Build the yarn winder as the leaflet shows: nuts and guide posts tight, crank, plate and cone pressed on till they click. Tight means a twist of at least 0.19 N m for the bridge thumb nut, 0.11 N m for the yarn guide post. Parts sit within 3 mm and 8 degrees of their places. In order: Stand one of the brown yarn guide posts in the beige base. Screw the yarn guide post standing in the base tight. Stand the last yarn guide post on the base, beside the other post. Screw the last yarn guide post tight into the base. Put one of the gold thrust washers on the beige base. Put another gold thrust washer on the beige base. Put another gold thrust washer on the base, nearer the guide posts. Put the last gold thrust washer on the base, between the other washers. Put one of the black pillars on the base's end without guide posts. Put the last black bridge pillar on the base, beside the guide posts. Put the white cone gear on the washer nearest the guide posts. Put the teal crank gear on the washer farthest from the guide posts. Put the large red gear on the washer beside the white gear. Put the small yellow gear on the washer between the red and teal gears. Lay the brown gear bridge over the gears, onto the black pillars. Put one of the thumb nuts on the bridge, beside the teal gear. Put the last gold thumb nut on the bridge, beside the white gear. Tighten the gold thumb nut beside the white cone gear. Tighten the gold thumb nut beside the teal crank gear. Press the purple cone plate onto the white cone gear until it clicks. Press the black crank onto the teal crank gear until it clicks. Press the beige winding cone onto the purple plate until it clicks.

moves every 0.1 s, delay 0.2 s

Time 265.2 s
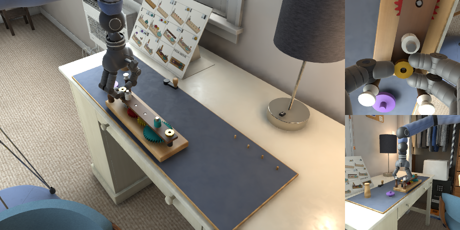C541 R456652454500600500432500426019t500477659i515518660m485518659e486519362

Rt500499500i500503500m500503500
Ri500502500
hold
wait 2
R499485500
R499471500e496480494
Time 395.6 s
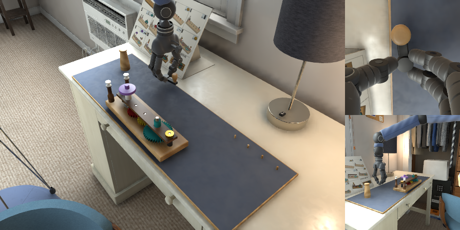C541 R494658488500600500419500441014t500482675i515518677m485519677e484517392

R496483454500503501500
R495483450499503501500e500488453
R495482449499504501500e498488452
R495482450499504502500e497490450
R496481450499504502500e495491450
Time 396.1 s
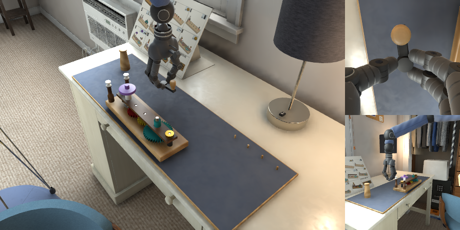C541 R493651467500600501417500445014t500482675i515518677m485519677e485512372

R496482450499503501500e493492449
R496482450499503501500e491494449
R496482450499504502500e489495449
R496482450499504502500e486494449
R495482452499503501500e484494449
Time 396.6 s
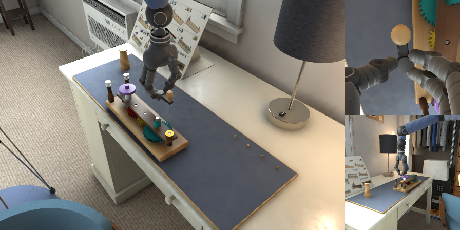C541 R491642440498600501413499451014t500482675i515518677m485519677e481507343

R495485456e485498455
R496491463499501501500e487500463
R498503477499501501500
R499510491
R499508499
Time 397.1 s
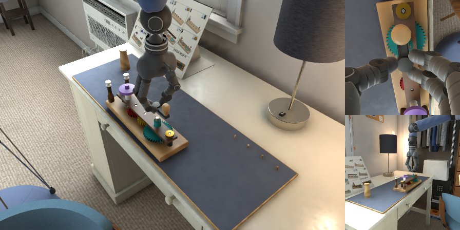C541 R489635415496600502411498455014t500482675i515518677m485519677e473504317

hold
R498498500
hold
hold
hold
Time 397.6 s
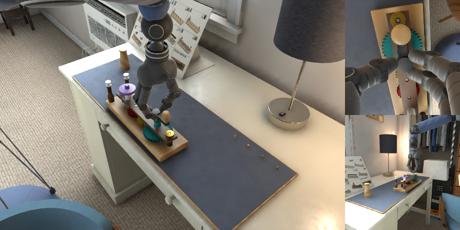C541 R489638412496600501411497455014t500482675i515518677m485519677e473506316

hold
hold
R499498501
hold
hold
hold
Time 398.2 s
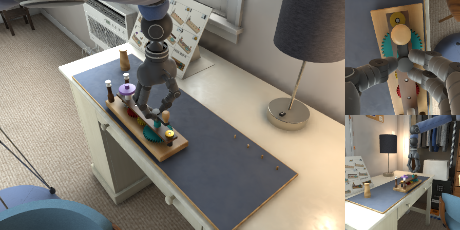C541 R489638412496600501411497455014t500482675i515518677m485519677e473506316

R499501501
R500504501
R500505500
R500505500
R499505501
R499505501e502512497
hold
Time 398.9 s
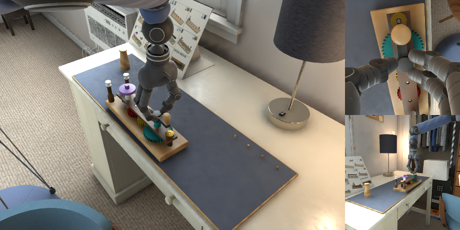C541 R489640412496600501411497455014t500482675i515518677m485519677e473507317

R499500500
hold
hold
R498501501
R498504501
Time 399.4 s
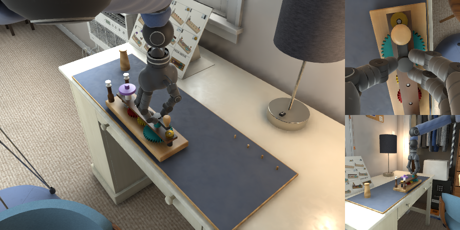C541 R489642413496600501411497455014t500482675i515518677m485519677e474510316

R499505500
R499504500
R498505500
hold
R499501500
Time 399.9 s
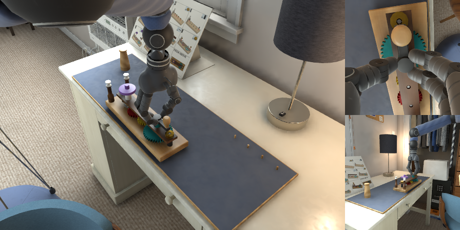C541 R489644413496600501411497455013t500482674i515518677m485518677e474511317

R499497500
R499494500
R498492500
R498493501
hold
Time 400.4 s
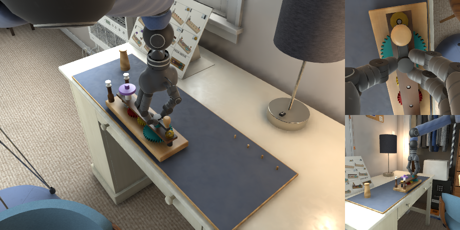C541 R489643413496600501411497455013t500482674i515518677m485518677e474511317

hold
R499498500
hold
hold
hold
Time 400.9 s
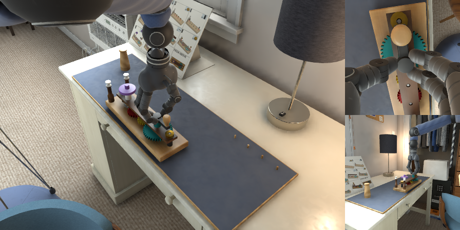C541 R489642413496600501411497455013t500482674i515518677m485518677e474511316

R498497500
hold
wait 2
R499500500
R499502500
R499503500m500488496
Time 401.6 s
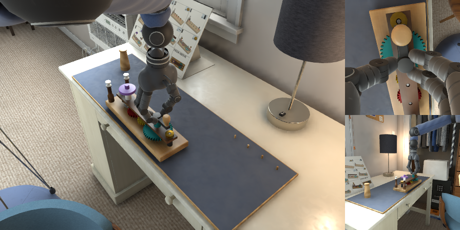C541 R489642413496600501411497455013t500482674i515518677m485518677e474511316

R499502500
R498502500
hold
R499500500
hold
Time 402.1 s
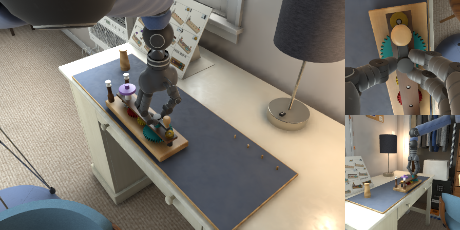C541 R489644413496600501411497455013t500482674i515518677m485518677e474512316

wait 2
R498498500t500509497i500493498m500492497
Rt500503499i500498499m500497499
Rt500499500i500501500m500501500
Rt500498500i500502500m500502500
Rt500497500i500503500m500503500
Rt500497500i500504500m500504500
Rt500497500i500504500m500504500
hold
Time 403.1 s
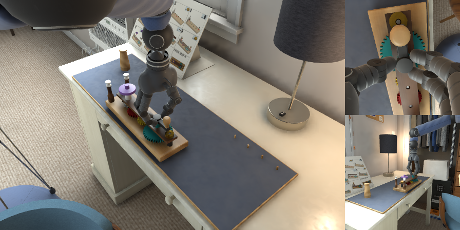C541 R489644412496600501411497455019t500479675i515521677m485521677e474512316

Rt500497500i500502500m500503500
Rt500497501i500502501
Rt500497501i500502501m500502501
Ri500502501
Rt500498501
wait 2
R499489501
R498480503t500496500i500504500m500504500
